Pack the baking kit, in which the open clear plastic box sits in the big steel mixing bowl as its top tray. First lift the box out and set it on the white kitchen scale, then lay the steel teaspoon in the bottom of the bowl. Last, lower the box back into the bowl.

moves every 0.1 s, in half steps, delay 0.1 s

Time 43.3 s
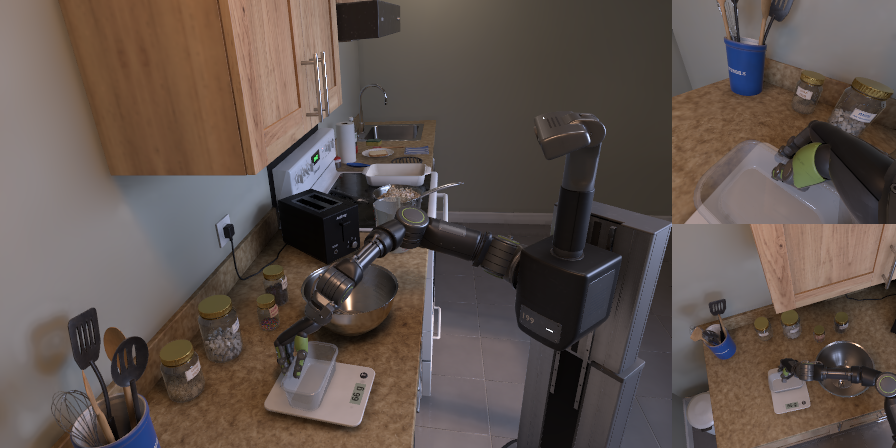C524 R463674436500588452402509517001t517541613i525559612m506557614r489555612l472566599e540627514

R502492499t503522489m500495498r500496498
R502484499
R503464500
R504438502m500496498
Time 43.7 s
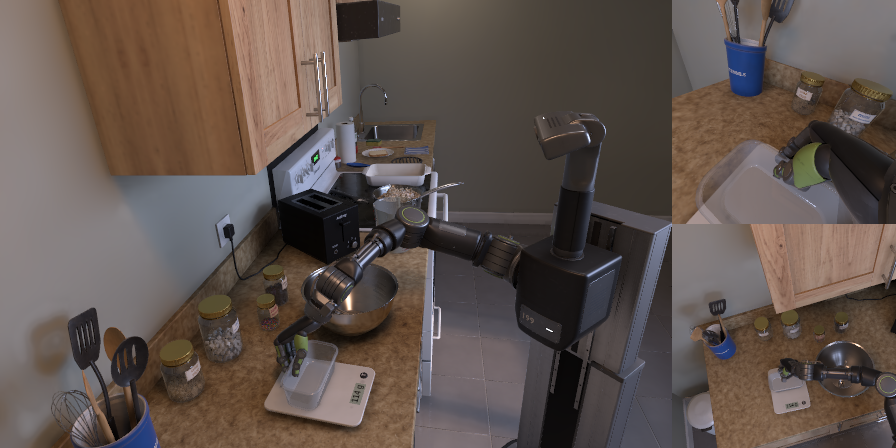C524 R462672436500588452402509517000t516542612i524557611m506556613r489554611l472556598e540626514

R505412506e506482500
R507394508e506478498
R509394516e508476501
R515402527
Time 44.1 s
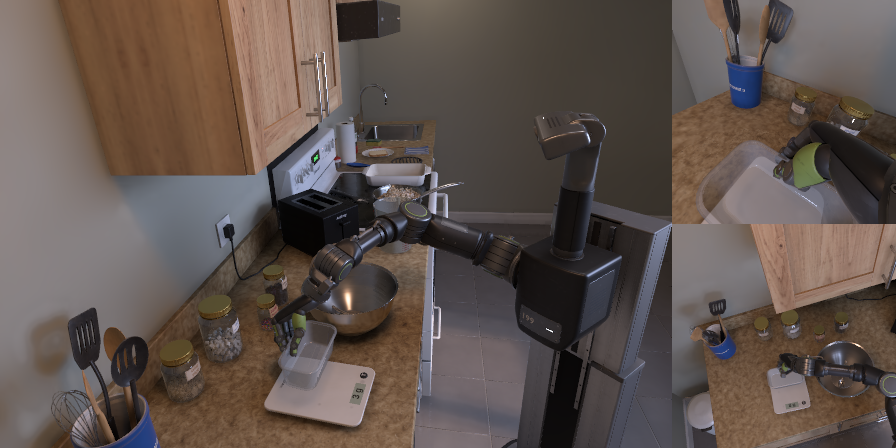C524 R463654438500588452402509517000t516542612i524557611m506556613r489555611l472556598e542621514

R522420550500498500500
R532446573500496500500
R539472591
R541488599502496499500
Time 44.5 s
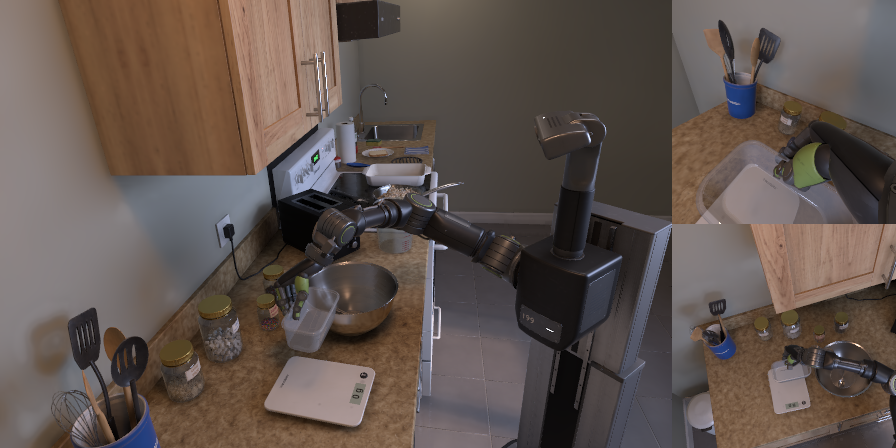C524 R468640449500588452402509515000t516542612i524557611m506556613r489555611l472556598e547621525

R541496599502494499500
R544500600502494499500
R544500600500494500500
R542502601500494500500
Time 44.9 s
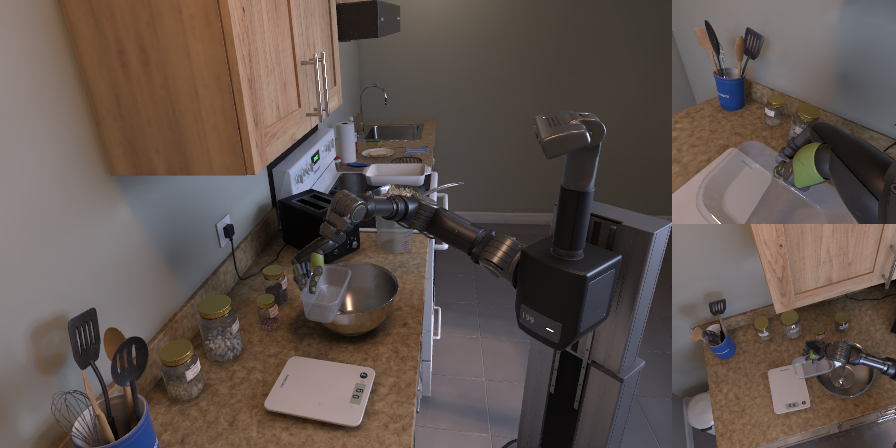C524 R475639468501588452401509513000t516542612i524557611m506556613r489555611l472556598e553628538

R541504599502494499500
R539510594
R533514577
R525514553502498499500
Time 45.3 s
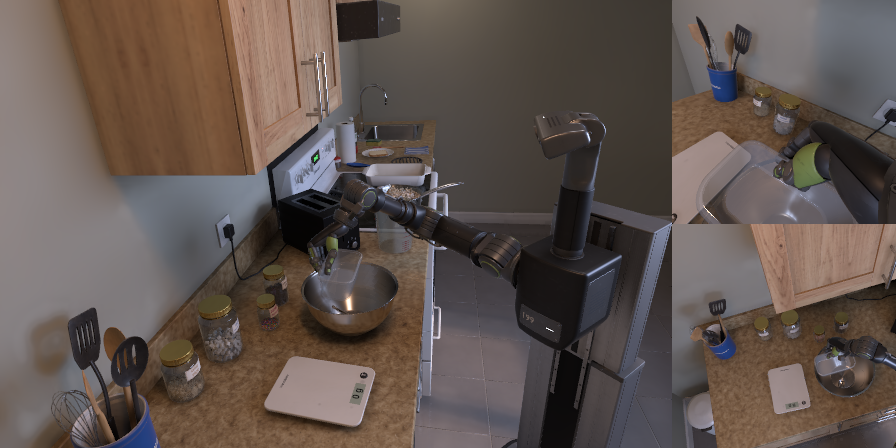C524 R484641491503588452401508509000t516542612i524557611m506556613r489555611l472556598e561645549

R515510529
hold
hold
hold
